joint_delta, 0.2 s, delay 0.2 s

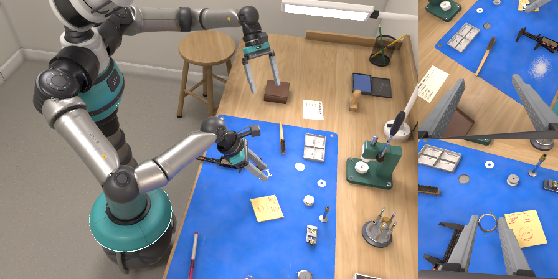R joints 63 38 -71 99 -139 67 49, 555 -96 66, 62 14 -77, 21 -98 0, 33. L joints 51 52 -35 93 -97 77 -26, 513 202 141, 39 -49 -78, -79 -62 0, 80. Torso joints 255. Camera 575 -804 967, -17 65 -74, 97 23 -1

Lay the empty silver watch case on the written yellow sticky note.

R491558505475484493548494 L501500500499500501500500 T499
